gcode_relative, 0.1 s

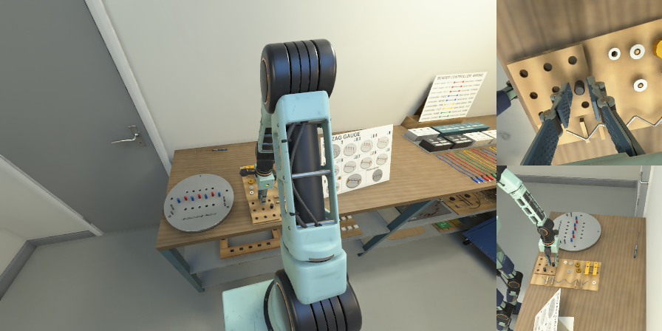R 444 -35 41, 0 0 -100, 100 -1 0, 26. Base. Camera 1 118 693, 71 -15 -69, -20 -98 0

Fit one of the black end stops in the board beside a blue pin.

G91 G1 X0.0 Y-0.1 Z-0.5 A0.0 B0.0 C0.0 S0.2
